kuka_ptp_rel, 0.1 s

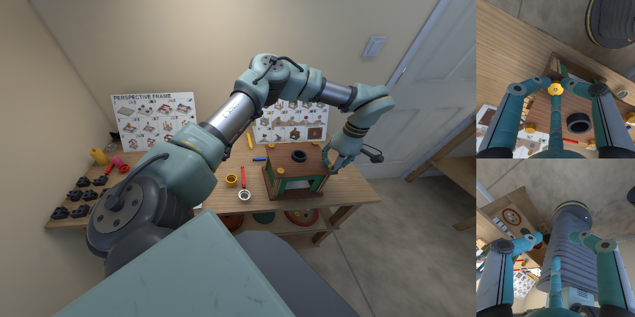R joints 4 124 -8 108 -68 89 -19, 336 -428 322, 0 29 -96, -100 0 0, 49, tips 0 -33 147, 28 16 147, -28 16 146. L joints 105 22 -113 76 -100 92 -137, 586 138 179, 0 0 -100, -93 -36 0, 20, tips 0 18 145, 16 -8 146, -16 -8 146. Torso joints 330. Base. Head 50 45. Camera 78 60 608, 45 54 -71, 77 -64 0

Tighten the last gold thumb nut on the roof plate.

R: GRIP(49.4)
L: PTP_REL {A1 0.02, A2 -0.03, A3 -0.06, A4 -0.03, A5 0.06, A6 0.03, A7 -1.40}
L: GRIP(5.9)
L: SET_thumb({thumb_x 0.0, thumb_y 4.9, thumb_z 2.0})
L: SET_index({index_x 5.0, index_y -3.0, index_z 3.0})
L: SET_middle({middle_x -5.9, middle_y -1.2, middle_z 3.0})
